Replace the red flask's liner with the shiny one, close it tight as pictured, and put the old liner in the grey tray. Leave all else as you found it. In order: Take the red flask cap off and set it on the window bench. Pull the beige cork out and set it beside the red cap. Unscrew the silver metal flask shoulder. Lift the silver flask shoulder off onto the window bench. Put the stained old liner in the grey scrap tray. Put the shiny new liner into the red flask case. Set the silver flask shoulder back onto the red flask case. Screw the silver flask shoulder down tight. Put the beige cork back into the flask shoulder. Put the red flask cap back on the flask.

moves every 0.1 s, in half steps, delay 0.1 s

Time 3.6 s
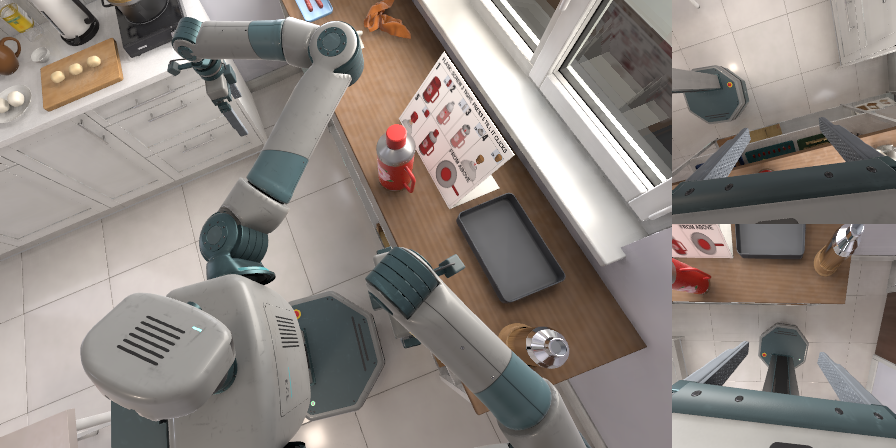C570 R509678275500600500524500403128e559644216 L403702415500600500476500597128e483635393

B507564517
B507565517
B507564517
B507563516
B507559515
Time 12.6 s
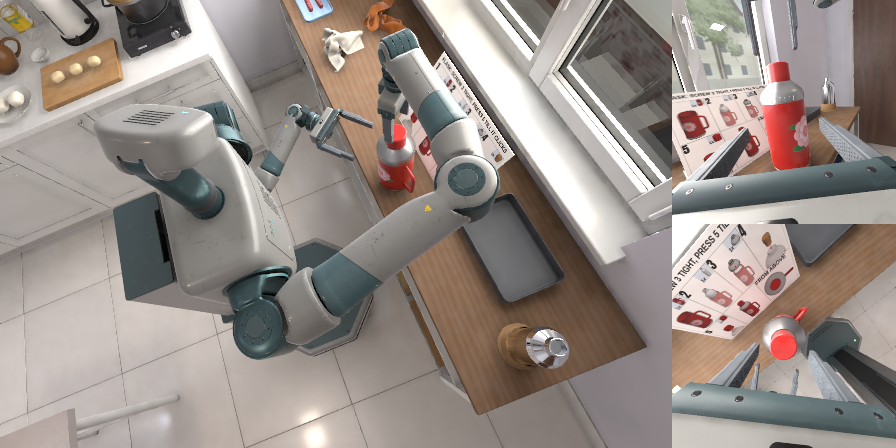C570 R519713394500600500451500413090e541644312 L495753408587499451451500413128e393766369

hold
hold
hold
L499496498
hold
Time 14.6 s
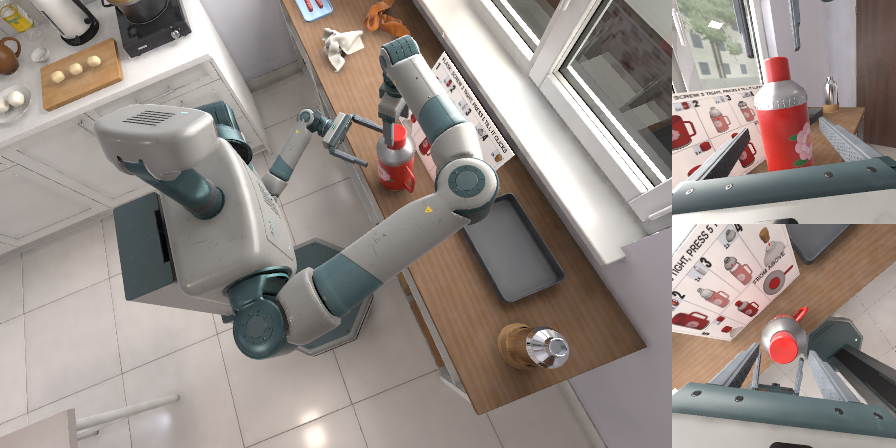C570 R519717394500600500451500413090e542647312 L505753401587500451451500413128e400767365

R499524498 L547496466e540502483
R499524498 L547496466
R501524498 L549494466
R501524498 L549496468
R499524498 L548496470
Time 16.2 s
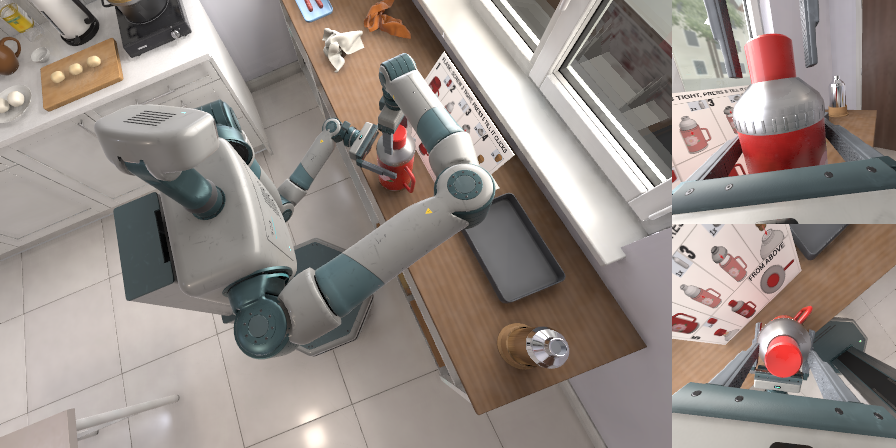C570 R519728394501600500450500413088e542653313 L526752390587500451451500413118e413767359

R499498498500500500460 L499498498500500500460
R499498498502500501460 L499498498500500500490e507500496
R499498498502500501490 L499498498500500500490
R499498498500500500490 L499498498500500500490
R499498498500500500490
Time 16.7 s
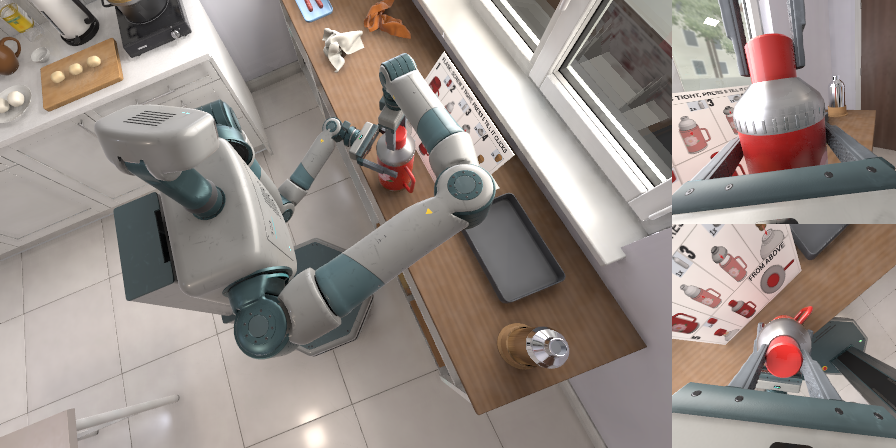C570 R519728394501600500450500413059e542653313 L526752390587500450450500413118e414767359

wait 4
R499496498
R499494498
R499492498
R499490496
R499488496
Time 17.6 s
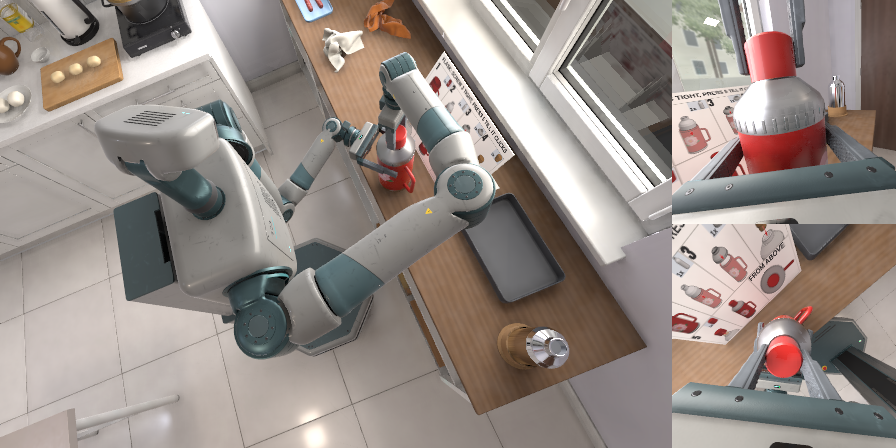C570 R519727394501600500450500413059e542653313 L526752390587500450450500413118e414767358

R501486496
R499486496
R499484496
R499480496
R501476498
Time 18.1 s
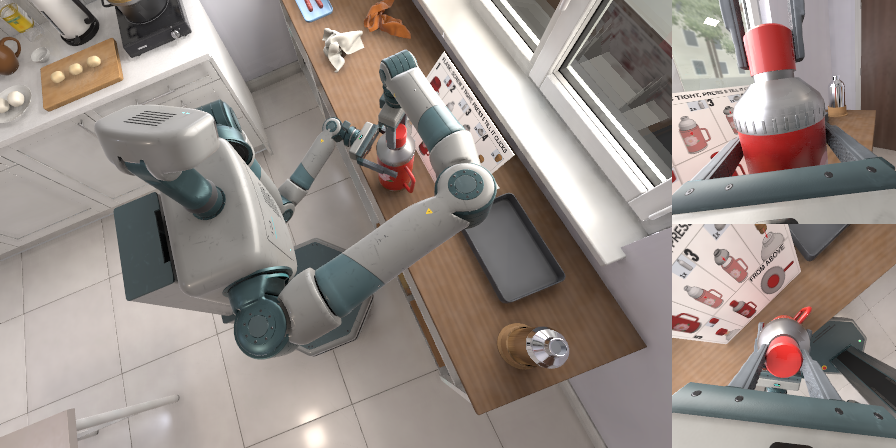C570 R519725394501600500451500413059e542651312 L526752390587500450450500413118e414767358

R501470498
R500466500
R501462498
R501460498
R501464496
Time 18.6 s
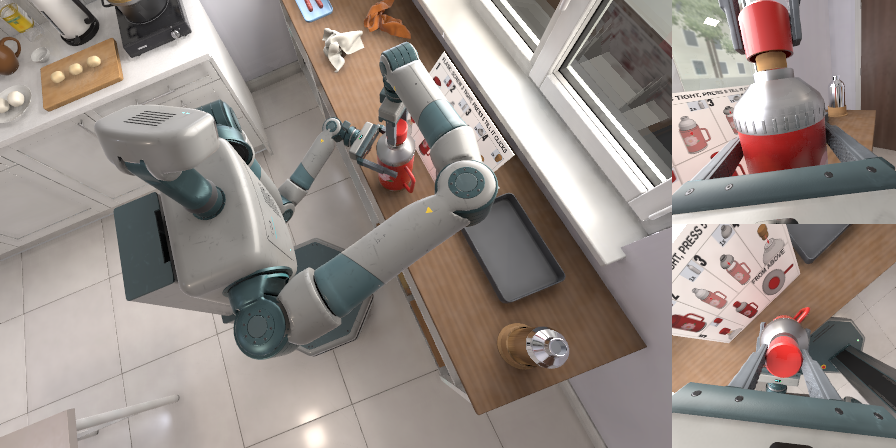C570 R519719394501600500451500413059e542647312 L526752390587500450450500413118e414767358

R499470496
R499480496
hold
R499494498
hold
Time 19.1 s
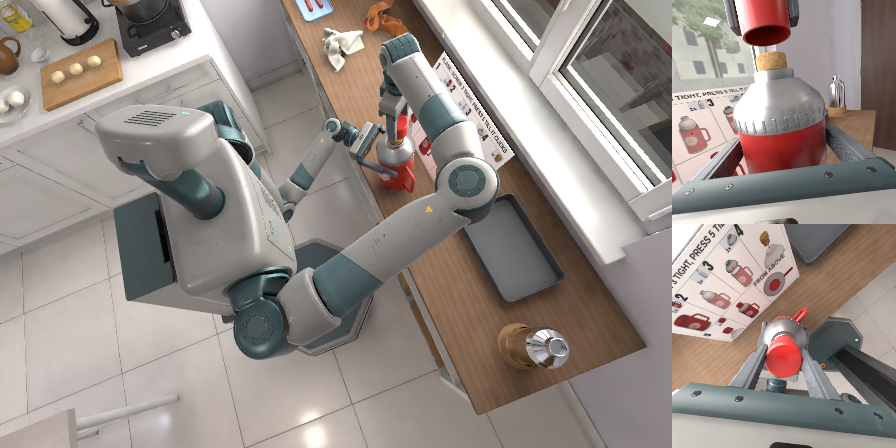C570 R519714394501600500450500413059e541645312 L526752390587500450450500413118e414767358

hold
R507498477
R518500453
R531498424
R536498404501500502500
R542498393e546496399
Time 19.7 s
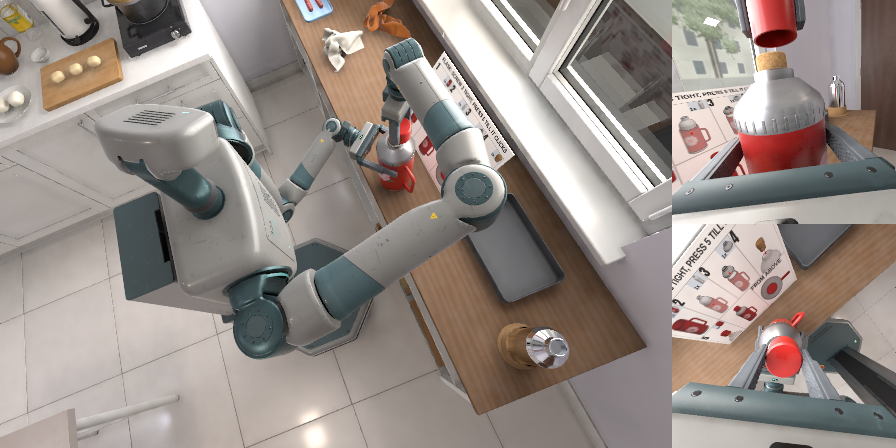C570 R523714386501600501451501413059e547645302 L526752390587500450450500413118e414767358

R544500392
R547508391
R547518391
R547530391
R547538395
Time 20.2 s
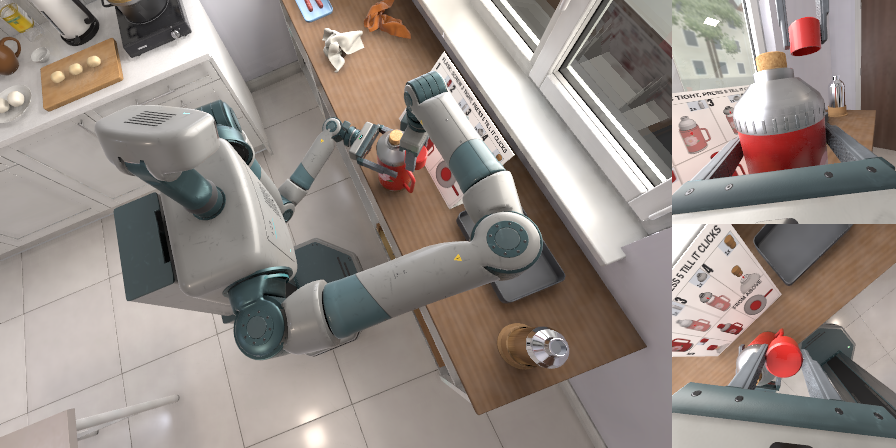C570 R532716364500600501451501413059e555646279 L526752390587500450450500413118e414767359

R548546399
R549554402
R548564401
R544572400
R544574400e503542399
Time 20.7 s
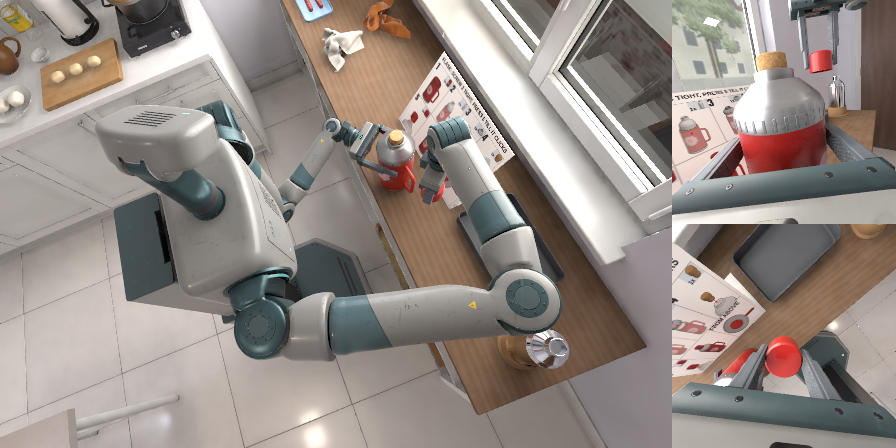C570 R542727344500600501451501413059e558654258 L526752390587500450450500413118e414767359

R544574400
R543574408
R540574420
R537578423
R538580421
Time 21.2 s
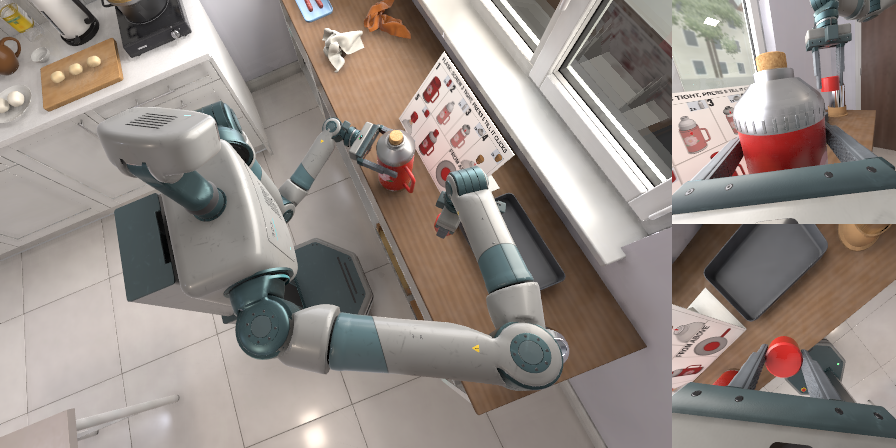C570 R551743325499600501451500413059e557663239 L526752389587500450450500413118e414768359

R537586417e483540428
R537590417
R535594425
R530598434
R521600450
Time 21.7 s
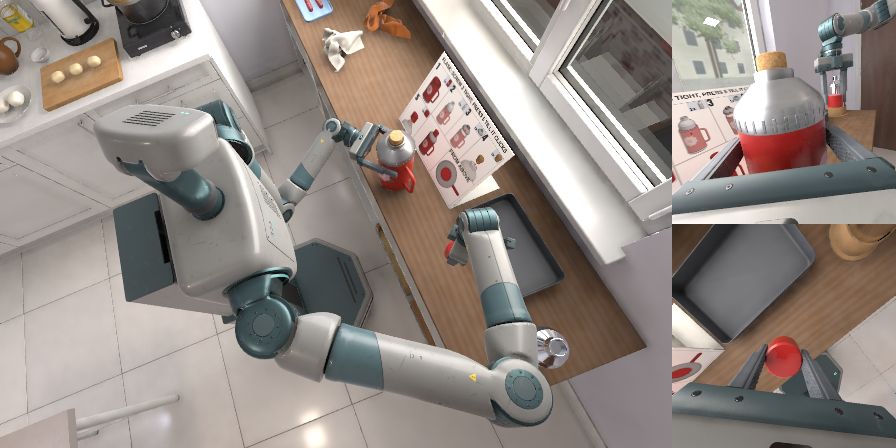C570 R559762309499600501451500413059e553672226 L526752389587500450450500413118e414766358

R514602465
R508600479
R507594490
R503576497
R498556499
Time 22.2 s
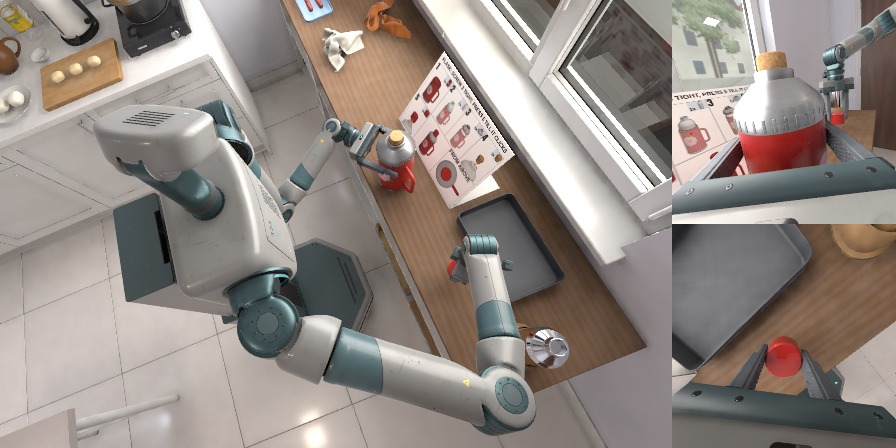C570 R562783303499600500451500413059e551683225 L526752389587500450450500413118e414766358

R498530501
hold
R498502501
hold
hold
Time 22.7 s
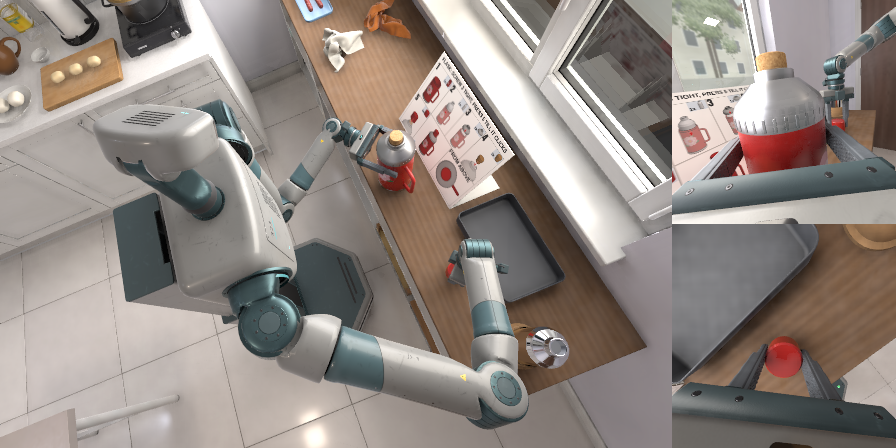C570 R562789303500600501451500413059e551686226 L526752389587500450450500413118e414766358

R498498499
hold
R498498501
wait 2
R499498502
R498500501
R498502501
R496504501
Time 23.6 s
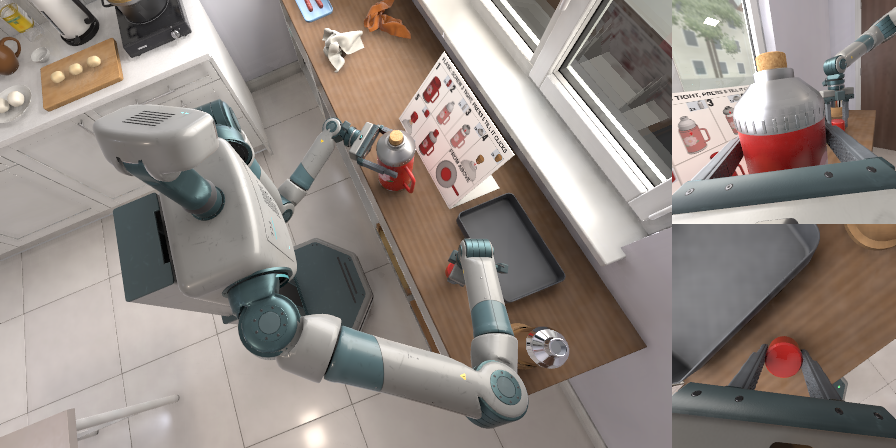C570 R562789303500600501451500413059e551686226 L526752389587500450450500413118e414766358

R498504501
R498504499
hold
R499502498e505496506
R501502498
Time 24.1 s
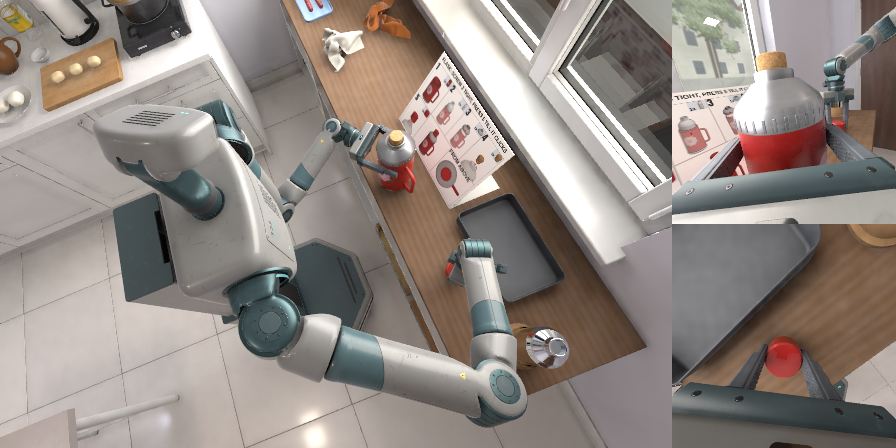C570 R562790303500600501451500413059e551686226 L526752389587500450450500413118e414766358

R500502500
R498502501
hold
R496504501
R498498499
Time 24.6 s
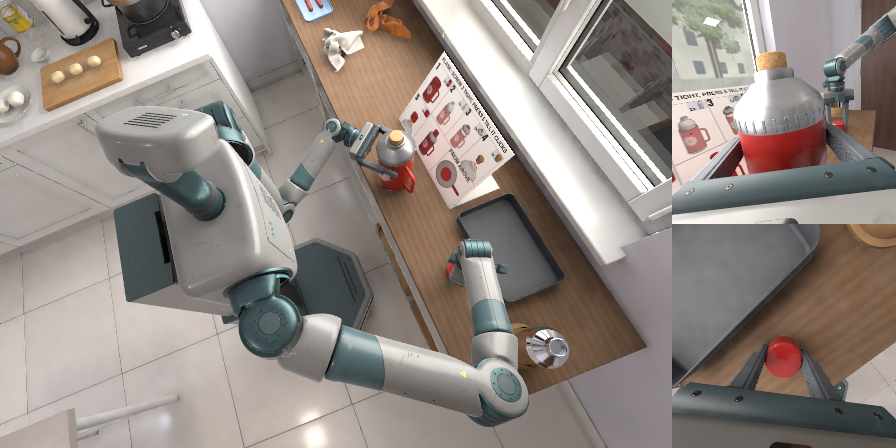C570 R562791303500600500450500413059e551686227 L526752389587500450450500413118e414767359

hold
hold
hold
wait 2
R496498501500500500517
hold
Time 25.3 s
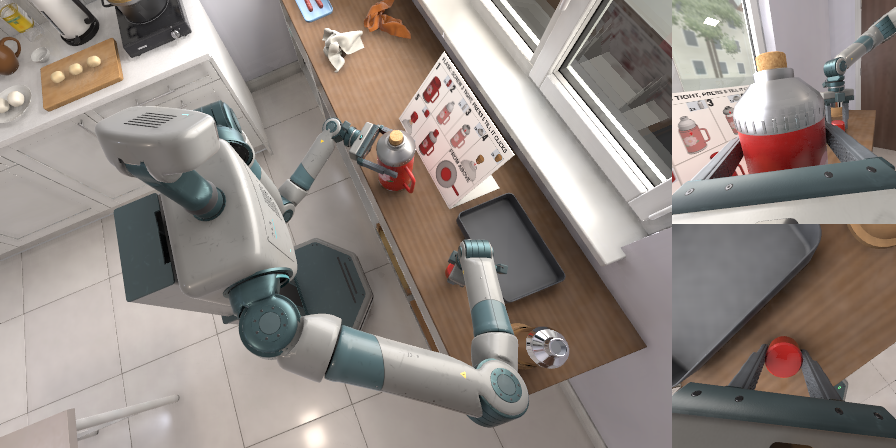C570 R562790303500600501451500413063e551686227 L526752389587500450450500413118e414767359

hold
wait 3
R498478499500500500495
R498454499
R500424500498500499500
R501404502
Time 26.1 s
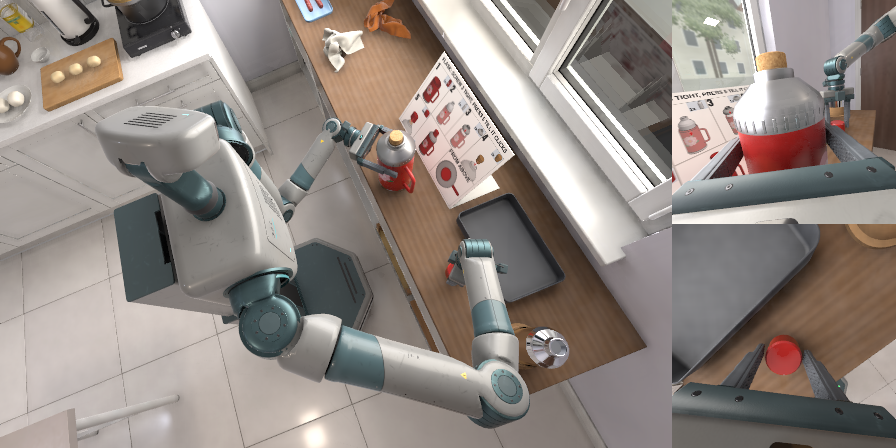C570 R562787303500600501451500413071e551683225 L526752389587500450450500413118e414767359

R497394512
R490388526
R480390540
R472392552e518444539
R467394563
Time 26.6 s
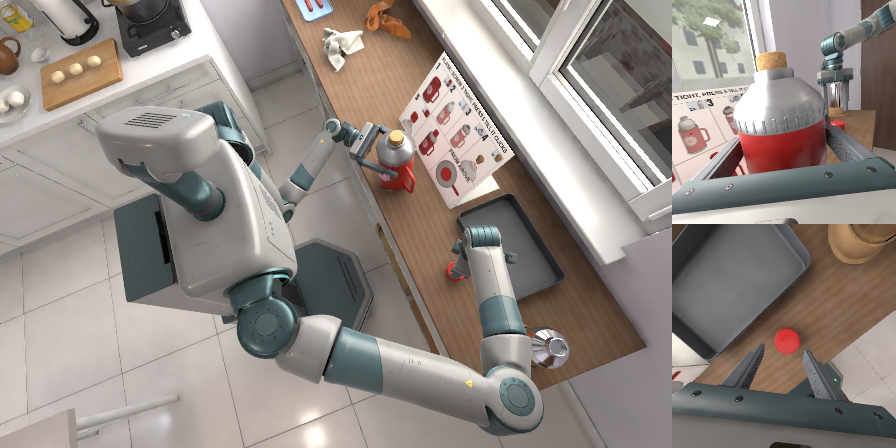C570 R561765307500600500451500413071e554672227 L526752389587500450450500413118e414767359

R465396571
R464402575
R466410573
R465416575
R462420581
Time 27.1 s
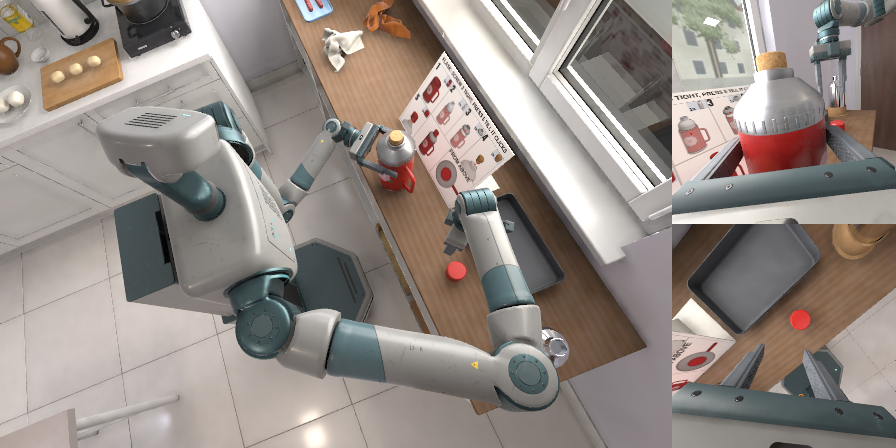C570 R554745322500600500451500413071e557662240 L526752389587500450450500413118e414767359

R458420586
R458422588e505454591
R456426587
R452432586
R453436588
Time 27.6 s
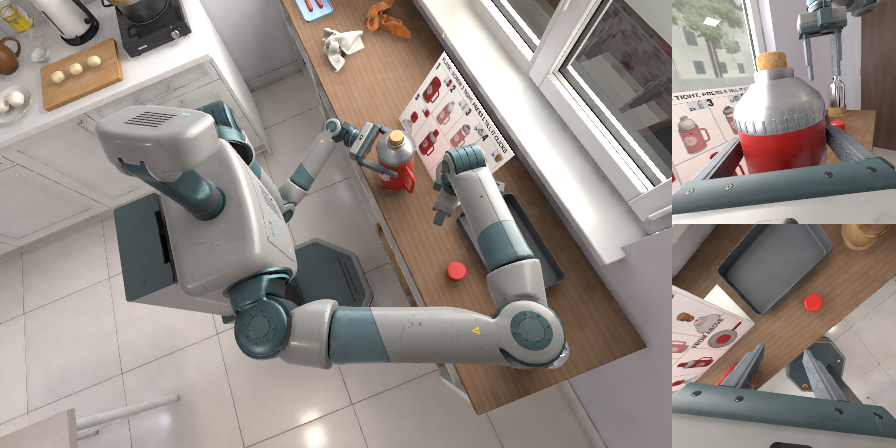C570 R546729339500600500451500413071e558653258 L526752389587500450450500413118e414766358

R455442591
R454448593
R450458594
R447470595
R447478597e472484602
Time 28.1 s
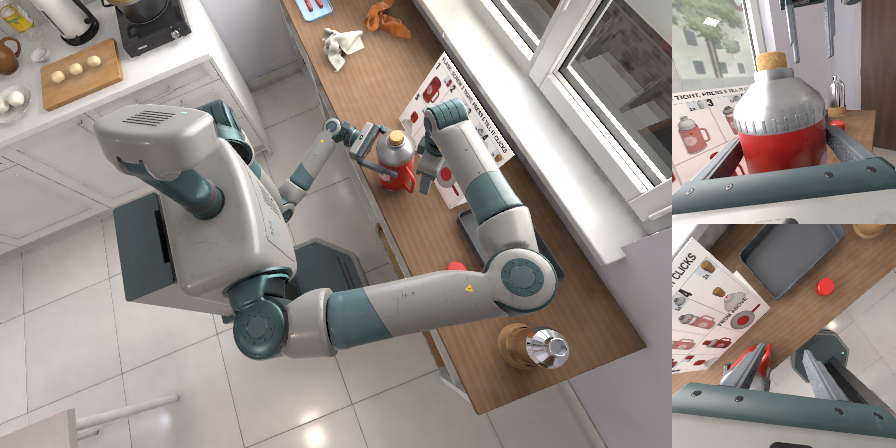C570 R537718359500600499451499413071e555647278 L526752389587500450450500413118e414766358

R446486601
R443490608
R442496612
R443500610
R450508594
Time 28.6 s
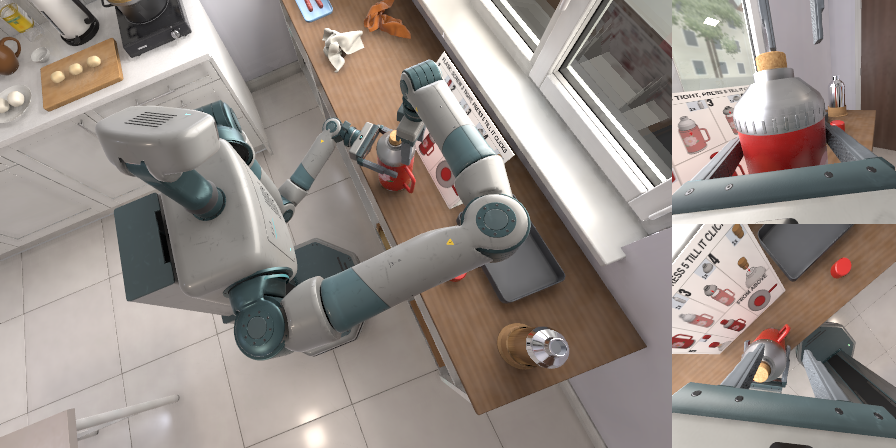C570 R526716381499600499451499413071e547646302 L526752389587500450450500413118e414767358

R459516576
R473528550
R483534530
R492528514
hold
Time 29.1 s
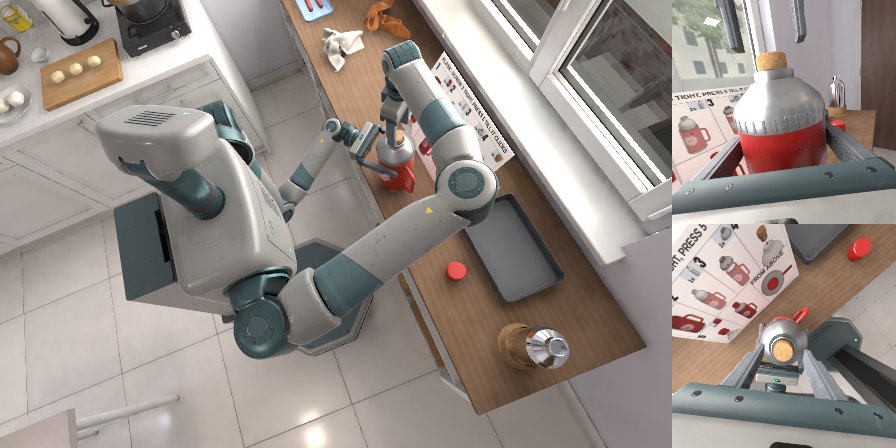C570 R519721394500600499451499413071e541649313 L526752389587500450450500413118e414767358

hold
hold
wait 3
R499498496
hold
hold
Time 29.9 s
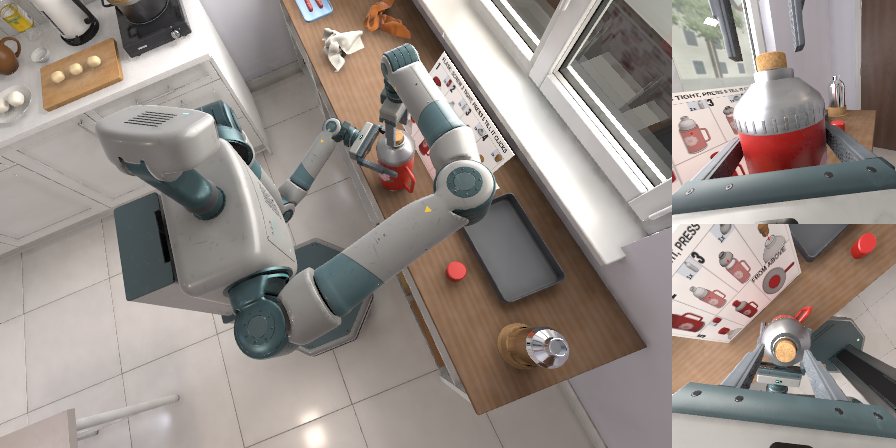C570 R519722395500600500451500413071e541650313 L526752389587500450450500413118e414767358

hold
R497504497500500500485
R497512497
R495518496
R495518496
R495518494501500498500
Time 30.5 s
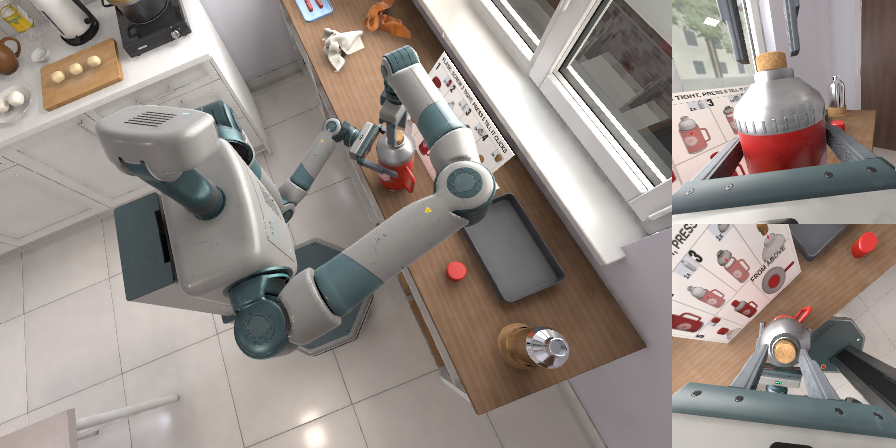C570 R519725394500600500451499413056e541651313 L526752389587500450450500413118e414767358

R495516494
R497512495
hold
hold
hold
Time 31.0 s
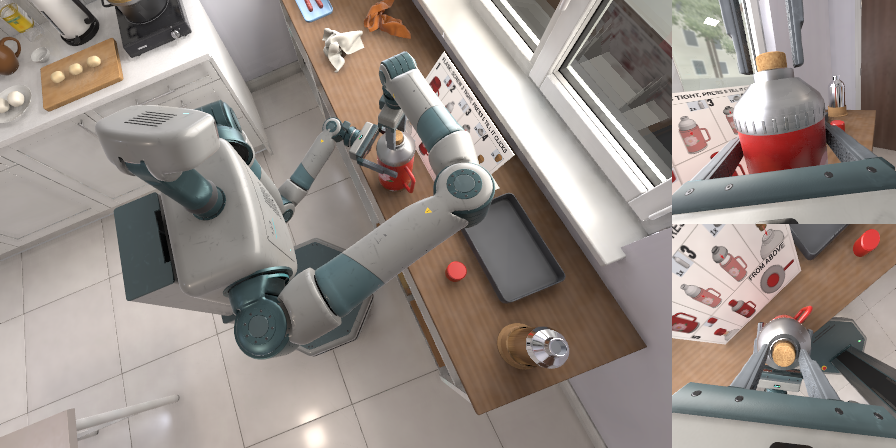C570 R519728394500600500451500413056e542653313 L526752389587500450450500413118e414767358

R499498498502500501460
R499496498502500501460
R499496498500500500460
R499498498500500500490
R499498498500500500490
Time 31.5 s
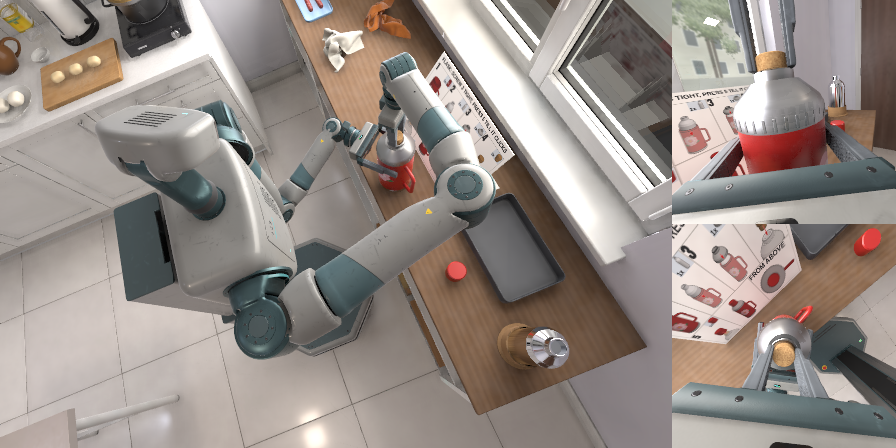C570 R519727394500600500451500413037e542653313 L526752389587500450450500413118e414767358

R499498498500500500490
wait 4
R499496498
R497494497
R499492498
R499490498
R499488498
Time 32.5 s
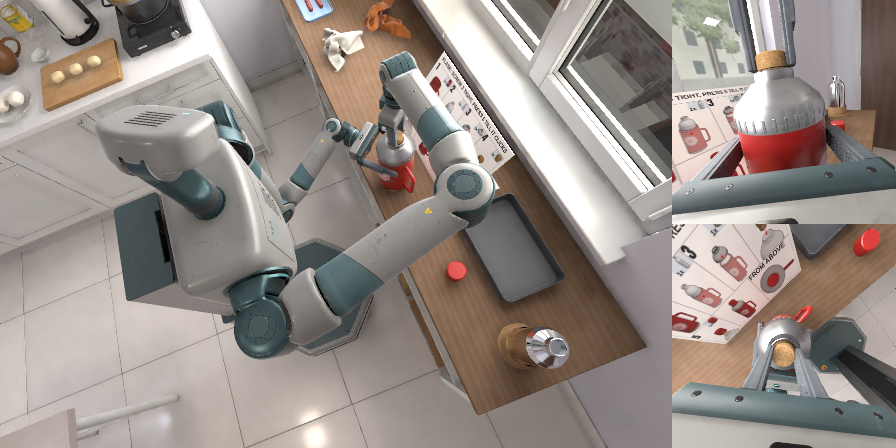C570 R518727394500600500451500413037e542652313 L526752389587500450450500413118e414767358

R497488497
R497488497
R497488497
R499486496
R499486496
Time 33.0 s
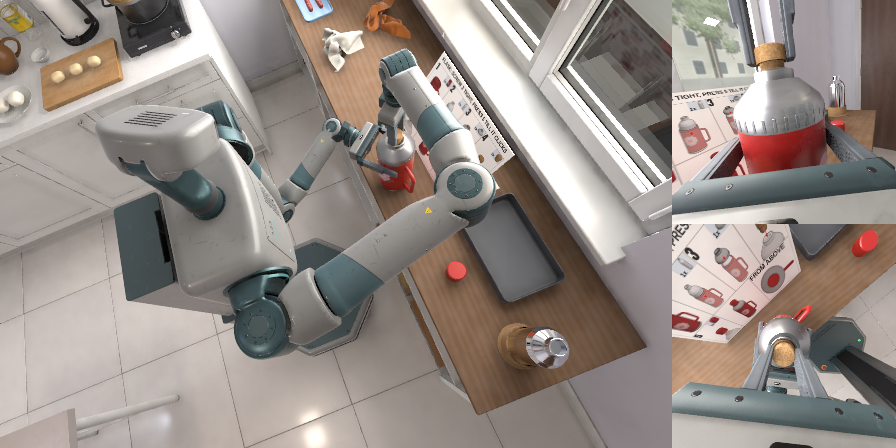C570 R518725394500600500451500413037e542651313 L526752390587500450450500413118e414767358

R499486496
R497486495
R497482495
R497480497
R499478498
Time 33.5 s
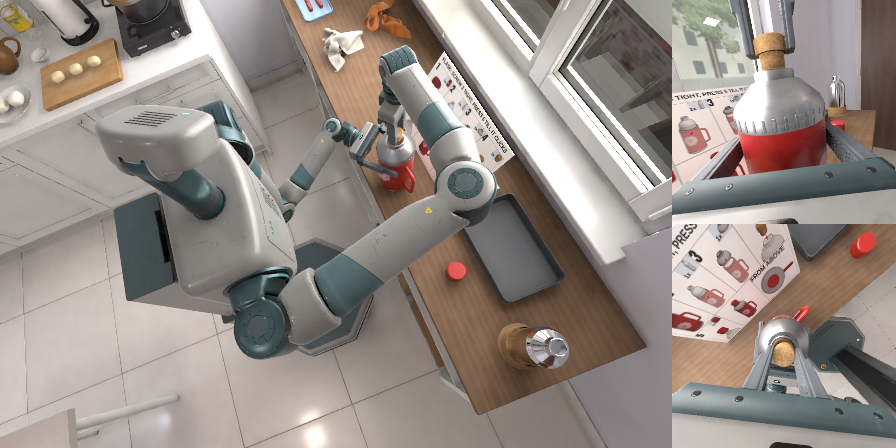C570 R518722394500600500451500413037e542649312 L526752390587500450450500413118e414767358

R501478498
R501482498
R499486498
hold
hold
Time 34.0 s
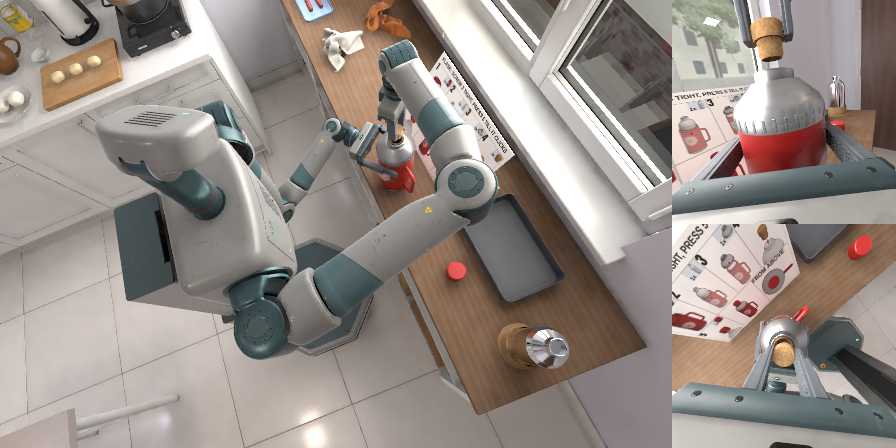C570 R518719394500600500451500413037e541647312 L526752390587500450450500413118e414767358

hold
R507498477
R514498452
R527498422
R532498403
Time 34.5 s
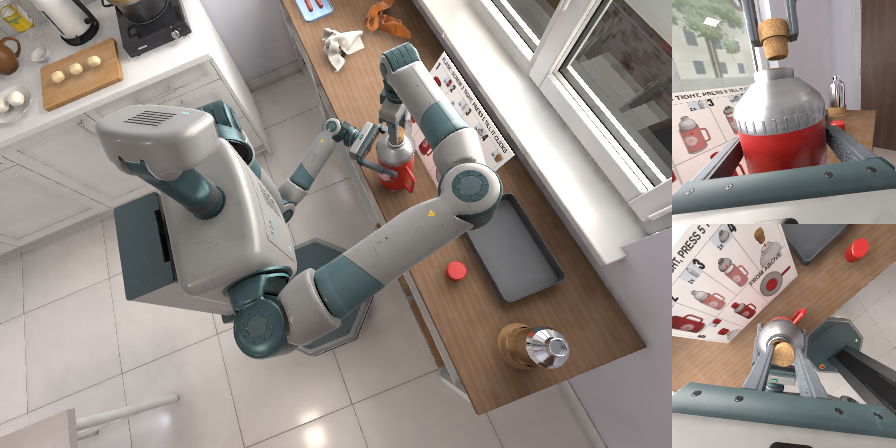C570 R520718388501600500451500413037e545647307 L526752390587500450450500413118e414767358

R533498393
R530498390
R527504393
R526514395e532504403
R527528400
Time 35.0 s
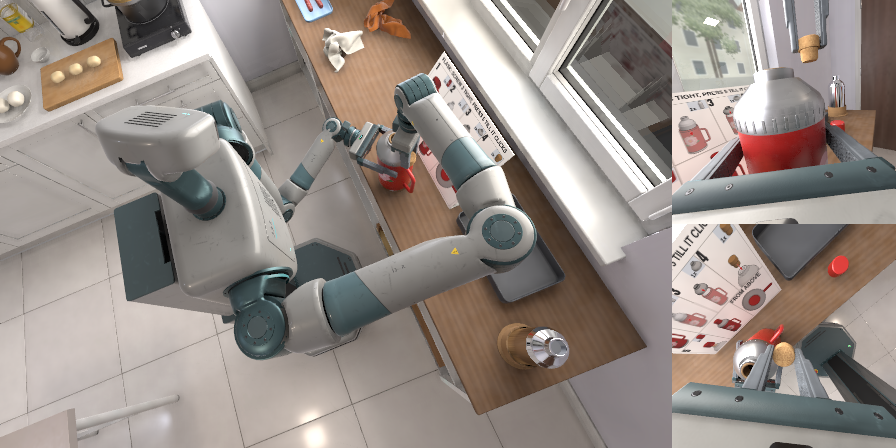C570 R527719367500600501451501413037e553647286 L526752390587500450450500413118e414767359

R529540400
R528552398
R526558397500500500500
R523566398
R524570403
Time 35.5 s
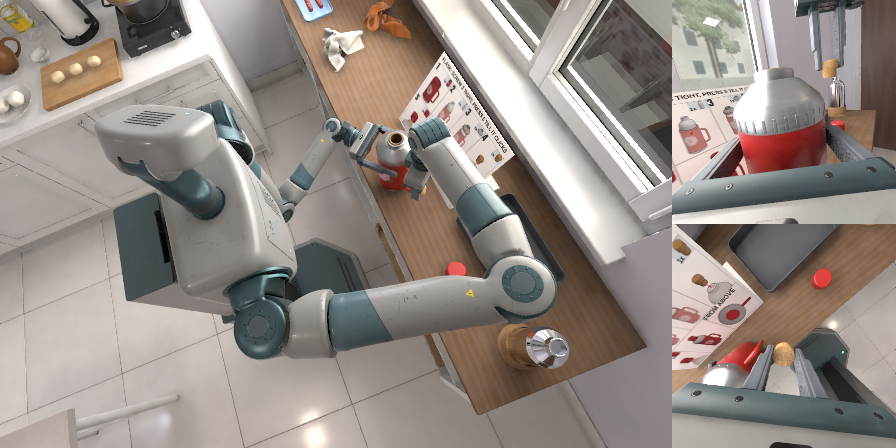C570 R533730346500600501451501413037e558653265 L526752390587500450450500413118e414767359

R523574409
R518574416e501542419
R518578424
R520580431
R522588433
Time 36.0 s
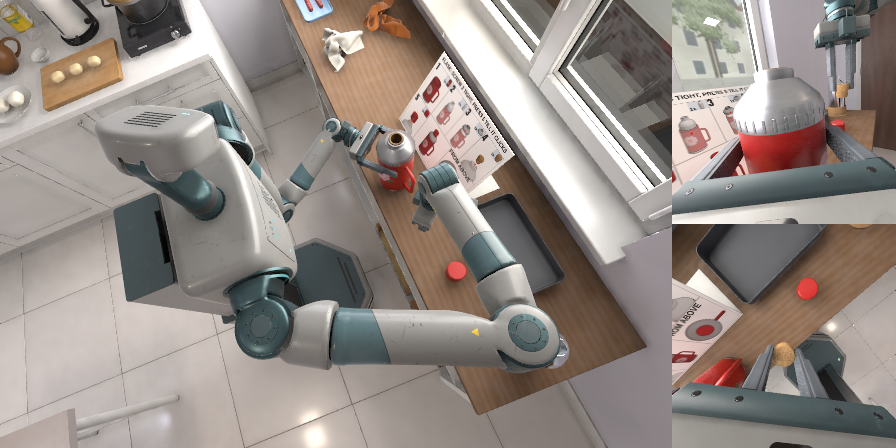C570 R537746329500600500451500413037e558663248 L526752389587500450450500413118e414767359

R519596435
R516602438
R512604445e488556455
R510602457
R506602471
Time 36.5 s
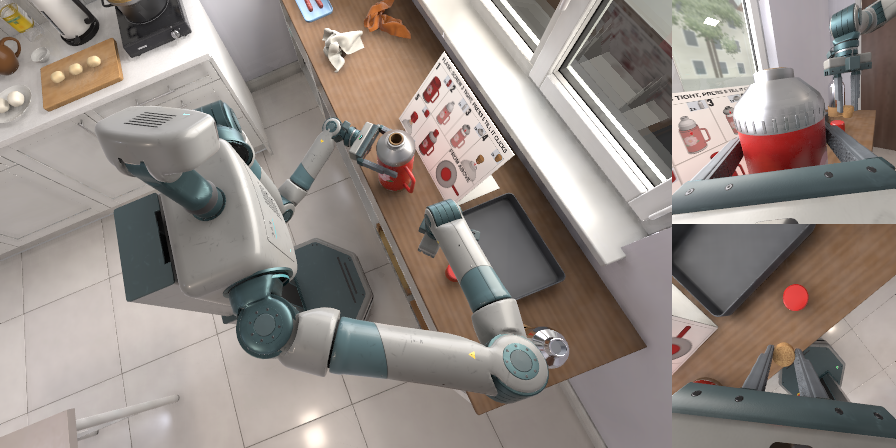C570 R541767317500600500451500413037e556675237 L526752389587500450450500413118e414767359

R503598482
R498590491 L498498499
R499574496
R499554498
R500532500
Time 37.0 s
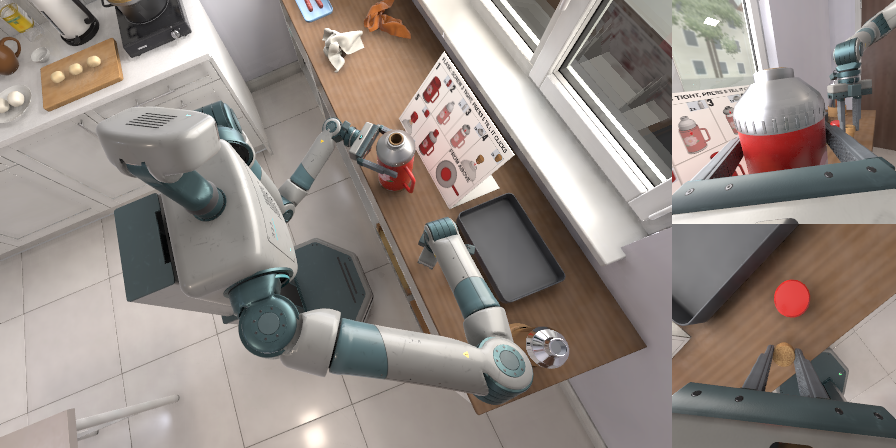C570 R542785314500600500451500413037e554685237 L526752389587500450450500413118e414767359

hold
hold
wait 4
R498498501
R497498503
hold
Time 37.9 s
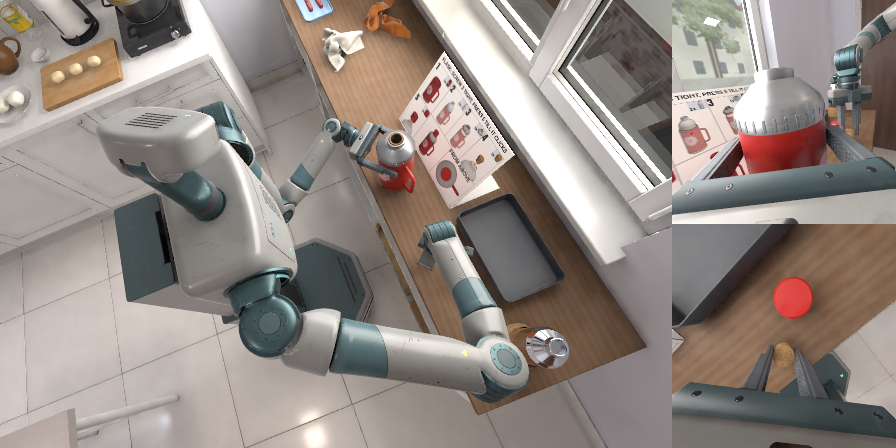C570 R542787315500600500451500413037e553687237 L526752389587500450450500413118e414767359

hold
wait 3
R499500498
hold
R499502498
R498502499
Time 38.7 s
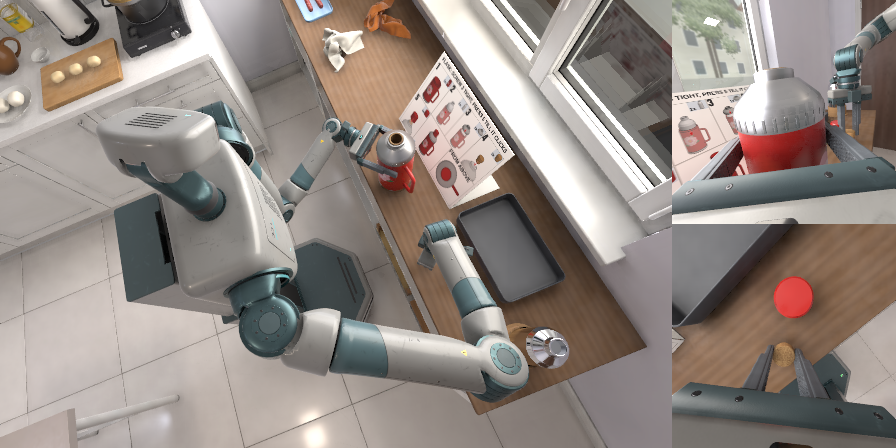C570 R542787315500600500451500413037e553687237 L526752389587500450450500413118e414767359

R498502499
R496502499
R496502499
R496504499
R498504499
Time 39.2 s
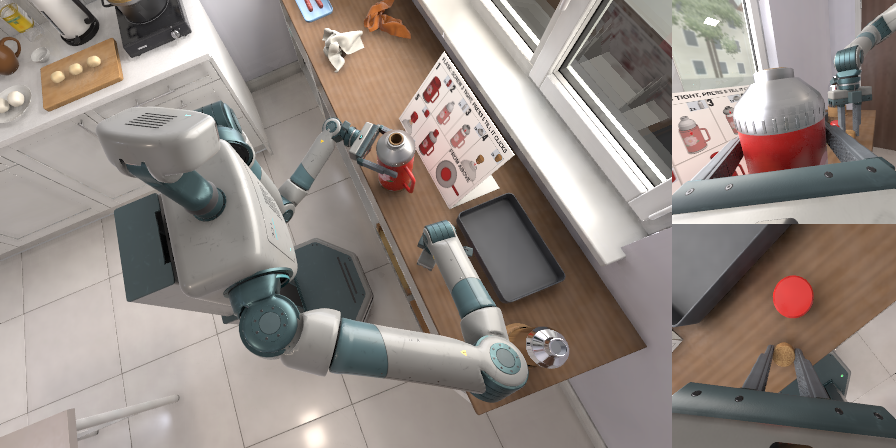C570 R541788315500600500451500413037e553688237 L526752389587500450450500413118e414767359

R498504499
R498504499
R498498499
hold
hold
hold
hold
hold
R498498499500500500524
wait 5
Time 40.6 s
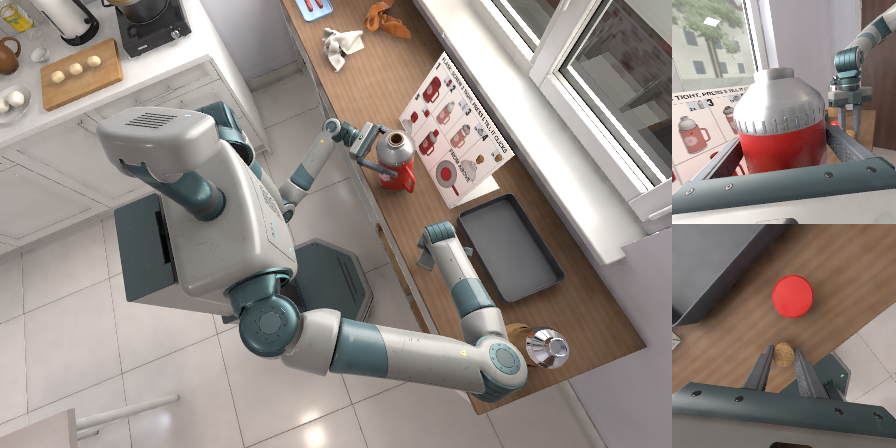C570 R541788314500600500451500413052e553688237 L526752389587500450450500413118e414767359

hold
hold
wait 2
R498476499500502500510
R498452499500504500500
R500428500500512500500
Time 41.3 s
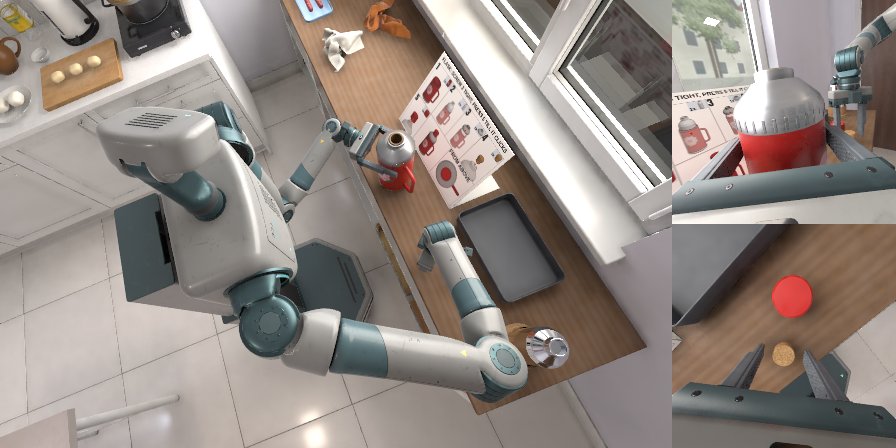C570 R541786314500600500450500413071e553686236 L526752389587500450450500413118e414767359

R500416500498520499500
R499416502498530499500
R499420504498538499500
R496430507500544500500
R497436512500548500500
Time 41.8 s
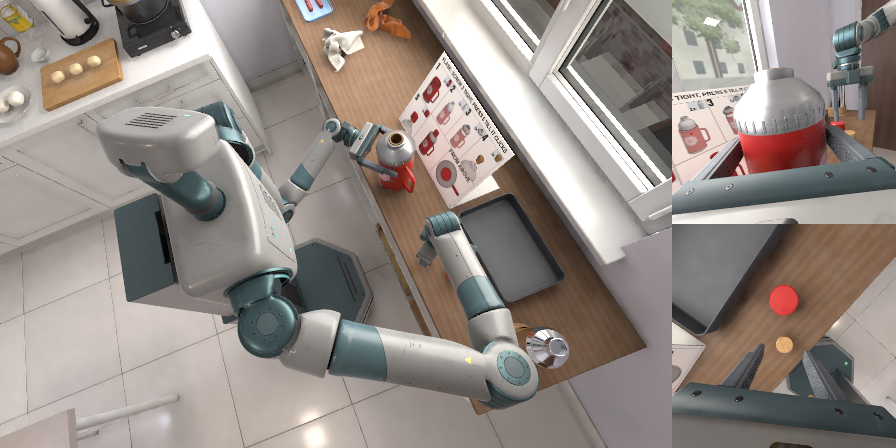C570 R542769315501600500433500426071e555679235 L526752389587500450450500413118e414767359

R496442515500548500500e507474512
R496444520500548500500
R493448523500548500500
R490450526500548500500
R492452527500548500500
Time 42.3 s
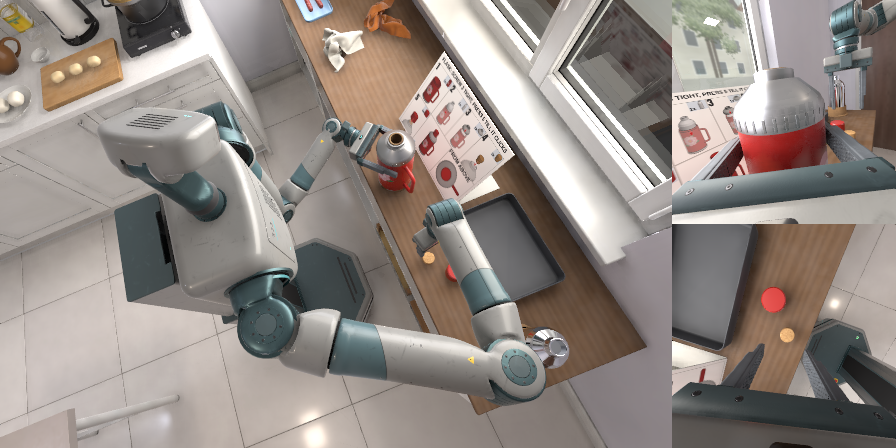C570 R541758319501600500411500454071e556674237 L526752389587500450450500413118e414768359

R492452527500548500500
R491452524500548500500
R491450524500548500500
R490448526500548500500
R492448529500548500500
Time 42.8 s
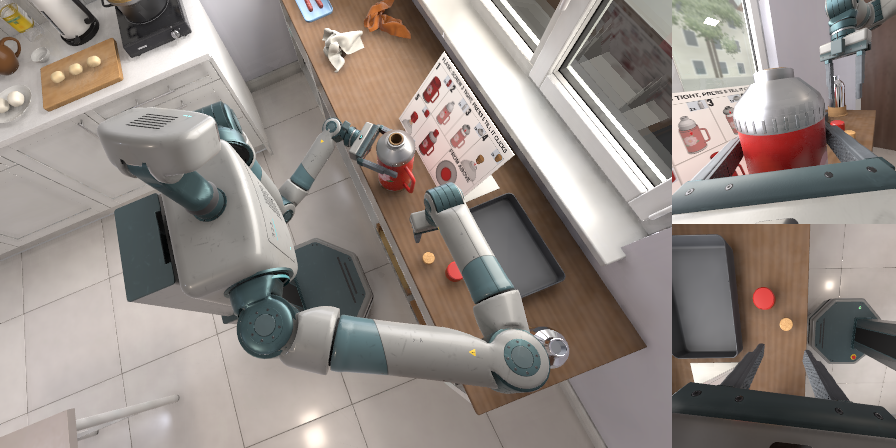C570 R540748324500600500401500487071e557670242 L526752389587500450450500413118e414768359

R491446531500546500500
R491446531500546500500e505470533
R490446533500548500500
R489448536500548500500
R486450540500548500500
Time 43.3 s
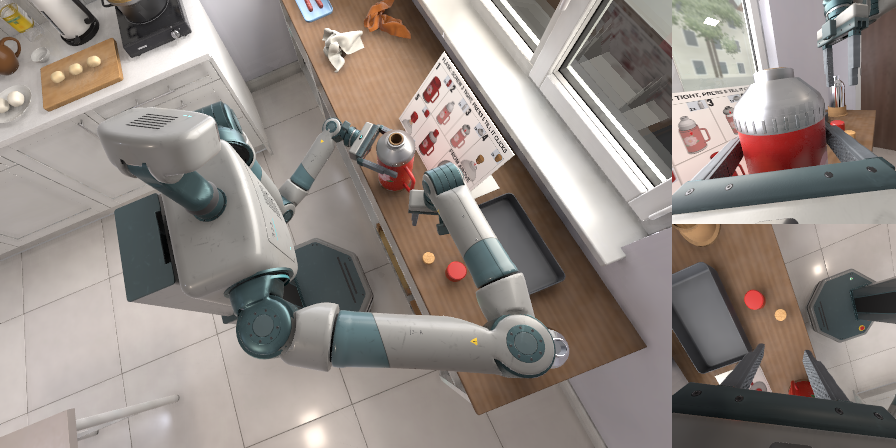C570 R538738331500600500402500521071e558665249 L526752389587500450450500413118e414768359

R483450543500548500500
R483454543500548500500
R483456543500548500500
R485456544501548498500
R483458545500548500500
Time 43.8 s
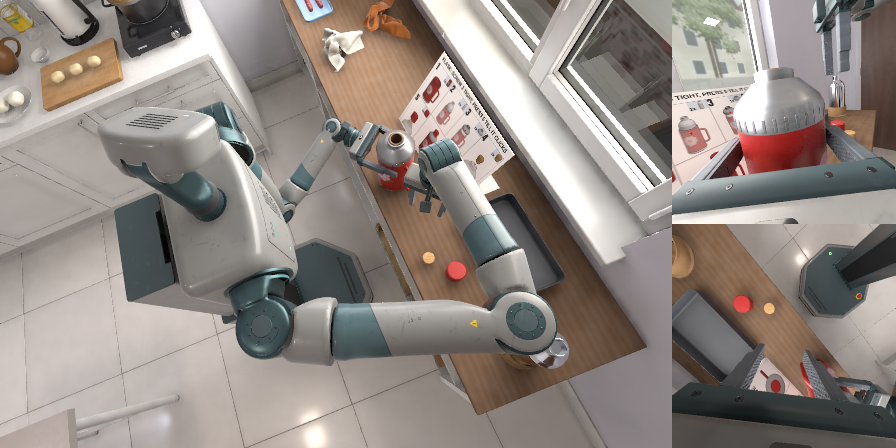C570 R535728340500600500415500553071e558660259 L526752389587500450450500413118e414768359

R483460545500548500500
R484462547500548500500
R482470547500546500500
R484476547501546498500
R485484546501546498500
